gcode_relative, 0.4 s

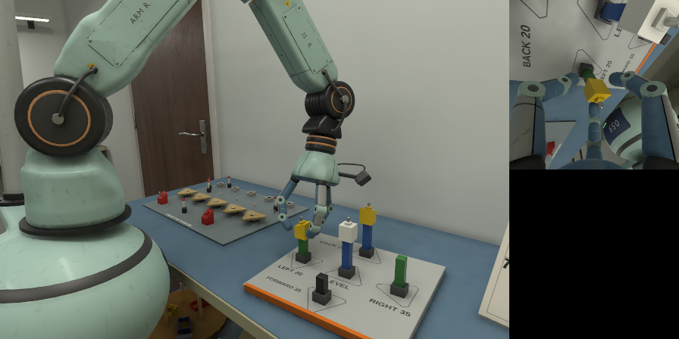R 324 -211 84, -34 -2 -94, -94 7 33, 48, tips 0 -32 147, 28 15 147, -28 16 147. Base. Camera -153 -591 348, 66 72 -23, 73 -68 -4

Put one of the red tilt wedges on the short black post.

G91 G1 X-0.6 Y33.8 Z41.6 A1.4 B-0.7 C3.4 S47.5
